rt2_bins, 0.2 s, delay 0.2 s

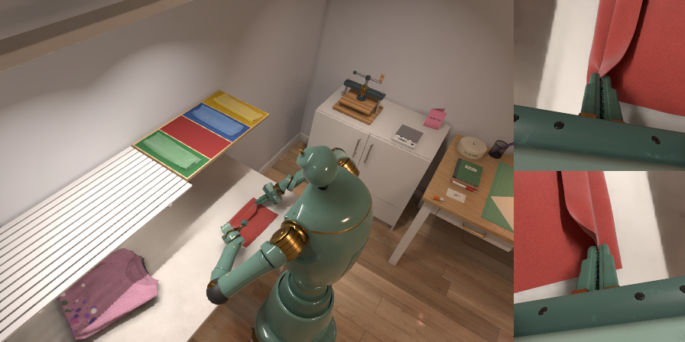R 428 -136 815, 54 52 -66, 77 0 63, 3. L 436 103 816, 56 -53 -64, -76 0 -66, 2. Base. Camera -207 962 2302, 37 -61 -70, -81 -58 8

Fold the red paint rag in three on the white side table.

0 127 127 129 127 126 128 214 129 130 129 128 128 128 215 128 128 128
